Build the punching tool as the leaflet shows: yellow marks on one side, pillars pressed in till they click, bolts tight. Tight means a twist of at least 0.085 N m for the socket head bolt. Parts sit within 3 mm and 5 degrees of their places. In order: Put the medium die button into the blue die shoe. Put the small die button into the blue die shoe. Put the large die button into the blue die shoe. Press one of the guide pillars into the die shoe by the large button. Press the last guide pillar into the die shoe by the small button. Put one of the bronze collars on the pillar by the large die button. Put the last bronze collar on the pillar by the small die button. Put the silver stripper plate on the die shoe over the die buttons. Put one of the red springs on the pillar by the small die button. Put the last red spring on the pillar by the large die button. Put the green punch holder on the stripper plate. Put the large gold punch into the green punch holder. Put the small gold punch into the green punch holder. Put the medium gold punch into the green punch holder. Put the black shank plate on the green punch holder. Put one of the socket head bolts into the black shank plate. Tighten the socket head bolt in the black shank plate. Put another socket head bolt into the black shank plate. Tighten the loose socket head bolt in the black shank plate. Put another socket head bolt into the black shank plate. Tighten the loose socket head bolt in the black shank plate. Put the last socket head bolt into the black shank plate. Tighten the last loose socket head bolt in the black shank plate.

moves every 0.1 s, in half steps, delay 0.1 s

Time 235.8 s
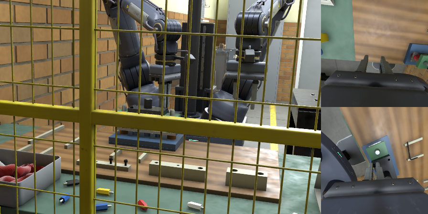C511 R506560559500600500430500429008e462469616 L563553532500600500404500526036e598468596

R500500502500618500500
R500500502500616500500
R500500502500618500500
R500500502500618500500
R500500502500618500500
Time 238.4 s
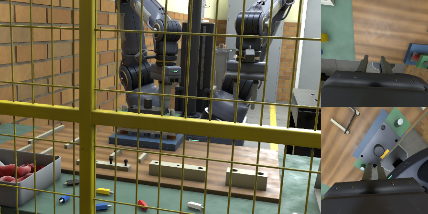C511 R507560559500600500437500578015e471466620 L563553532500600500404500526036e598468596

R498498502500382500500
R500500502500382500500
R500500502500380500500
R500500502500382500500
R498498502500384500500
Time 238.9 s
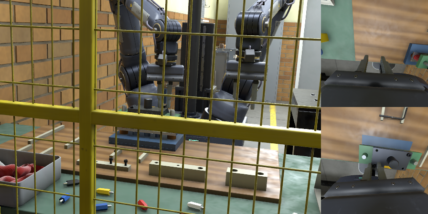C511 R507560559500600500401500485015e465468617 L563553532500600500404500526036e598468596

R498498502500382500500
R500498502500384500500
R500500502498382500500
R500500502498384500500
R498500502500382500500
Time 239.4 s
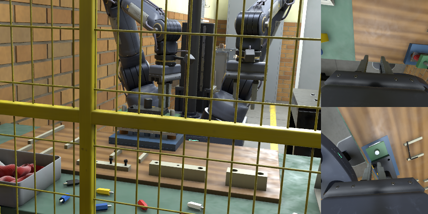C511 R506560559500600500463500407015e460470615 L563553532500600500404500526036e598468596

R498498502500382502500
R500498502500382500500
R500500502500384500500e473516484
R500500502500384500500
R498500502500384500500
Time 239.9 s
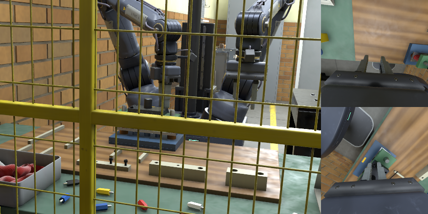C511 R506560559500600500552500415015e456473612 L563553532500600500404500526036e598468596

R500498502500382500500
R498498502498384500500
R500500502498382500500
R499500504500388500500
R500498502500430500500
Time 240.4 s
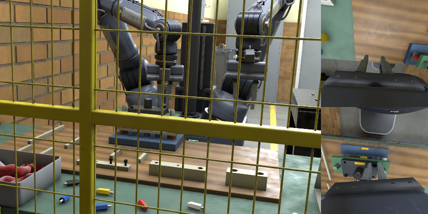C511 R506560559500600500600500502015e450477608 L563553532500600500404500526036e598468596

hold
R500498502500496500500
R500500502500500500485
hold
hold
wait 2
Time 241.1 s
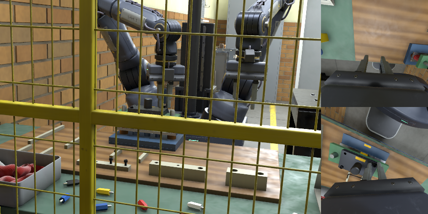C511 R506560559500600500597500523009e448479606 L563553532500600500404500526036e598468596

hold
hold
hold
R498498502500546500500
R498498502500592500500
R498498502500614500500
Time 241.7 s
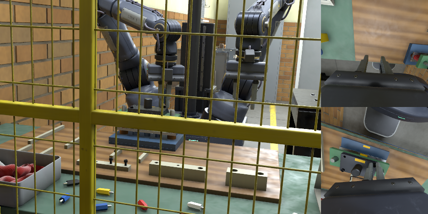C511 R506560559500600500600500502008e449478607 L563553532500600500404500526036e598468596

R500498502500614500500
R500498502500618500500
R500498502500616500500
R500498502500618500500
R500498502500616500500
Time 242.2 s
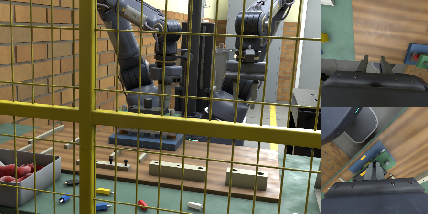C511 R506560559500600500545500410008e456473612 L563553532500600500404500526036e598468596

R500498502500616500500
R500498502500618500500
R500498502500618500500
R500498502500618500500
R500498502500616500500
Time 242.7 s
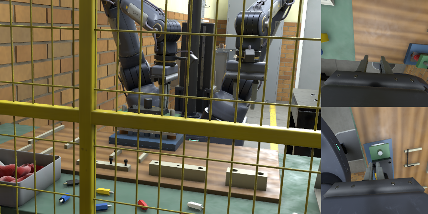C511 R506560559500600500446500416008e461470615 L563553532500600500404500526036e598468596

R500498502500618500500
R500498502500618500500
R500498502500616500500
R500498500500618500500
R500498500500620500500
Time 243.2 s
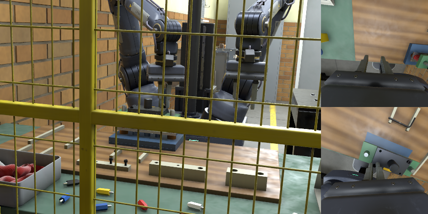C511 R506560559500600500400500504008e466468618 L563553532500600500404500526036e598468596

R500498502498616500500
R500498502498618500500
R498498500500618500500
R498498500500620500500
R498498502500618500500
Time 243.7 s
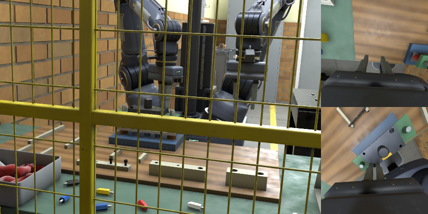C511 R507560559500600500452500588008e472466620 L563553532500600500404500526036e598468596

R498498502498618500500
R498498502500618500500
R498498502500610500514
R498498502500572500507
R498498502500528500500
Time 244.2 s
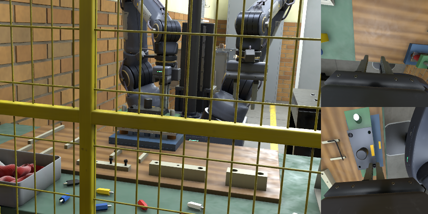C511 R507560559500600500541500591008e477465622 L563553532500600500404500526036e598468596

hold
hold
hold
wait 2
R500500502498456500500
R500500502498410500500
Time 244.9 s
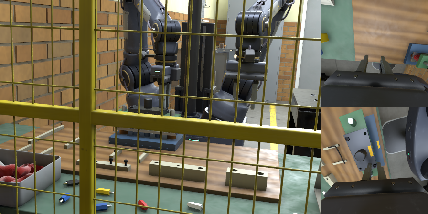C511 R506560559500600500543500590015e477465622 L563553532500600500404500526036e598468596

R498498502500386500500
R498498502500382500500
R498498502500380500500
R501500504500384500500
R500498502500384500500
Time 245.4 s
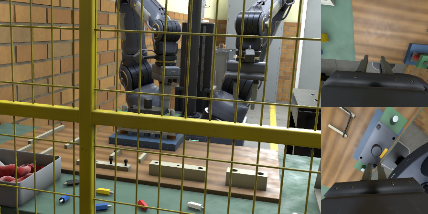C511 R506560559500600500445500583015e471466620 L563553532500600500404500526036e598468596

R500498502500384500500
R498498502500382500500
R498500502500382500500
R500500502500382500500
R500500502498382500500
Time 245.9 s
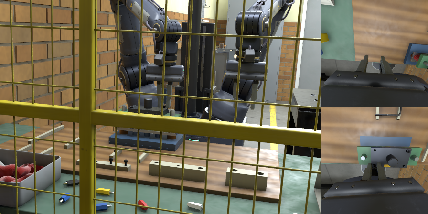C511 R506560559500600500400500495015e465468617 L563553532500600500404500526036e598468596

R500498502498382500500
R498498502500382500500
R500498502500382500500
R500500502500384500500e475514484
R498500502500384500500
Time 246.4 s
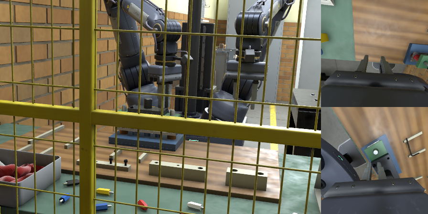C511 R507560559500600500454500411015e460471614 L563553532500600500404500526036e598468596

R498500502500384500500
R500498502498384500500
R500498502498382500500
R500500502500384500500
R500500502500382500500
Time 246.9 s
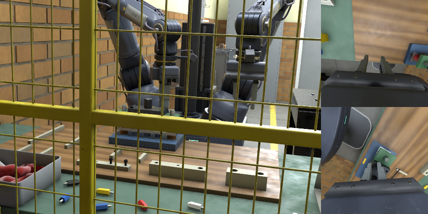C511 R506560559500600500553500415015e454474611 L563553532500600500404500526036e598468596

R500500502500384500500
R499498504500382500500
R498498502500380500500
R498500502498392500500
R500500502498428500500
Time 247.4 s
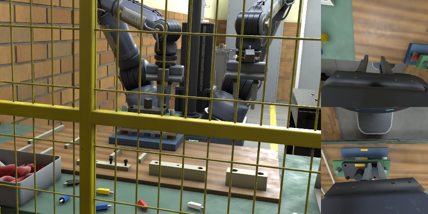C511 R506560559500600500600500502015e449478607 L563553532500600500404500526036e598468596

hold
R500498502500496500500
R500498502500500500484
hold
hold
hold
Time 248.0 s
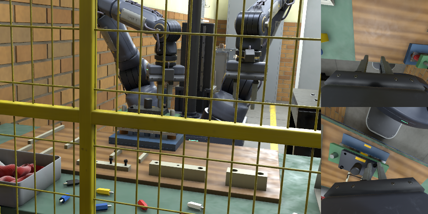C511 R506560559500600500597500524010e448479606 L563553532500600500404500526036e598468596

hold
hold
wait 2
R500498502500546500500
R500498502500592500500
R500498502500616500500
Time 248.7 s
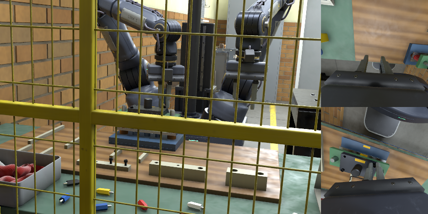C511 R506560559500600500600500492009e450477608 L563553532500600500404500526036e598468597

R500498502500616500500
R500498502500616500500
R500498502500616500500
R500498502500616500500
R500498502500616500500
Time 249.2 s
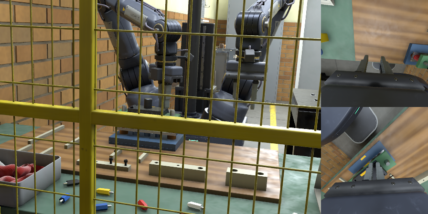C511 R506560559500600500545500411009e456473612 L563553532500600500404500526036e598468596

R500498502500618500500
R498498502500616500500
R498498502500616500500
R500498502500618500500
R500498502500618500500
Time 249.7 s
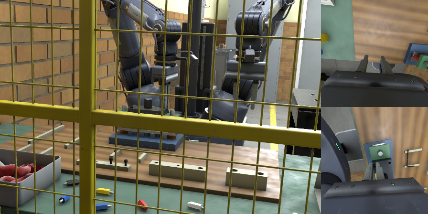C511 R506560559500600500446500416009e461470615 L563553532500600500404500526036e598468596

R500498502500618500500
R500498502500620500500
R500498502500618500500
R498498502500616500500
R498498502500618500500
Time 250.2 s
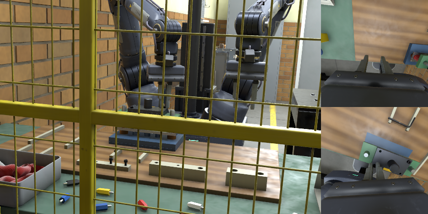C511 R506560559500600500400500504009e467468618 L563553532500600500404500526036e598468596

R500498502500616500500
R500498502500618500500
R500498502500616500500
R500498502500616500500
R500498502498616500500
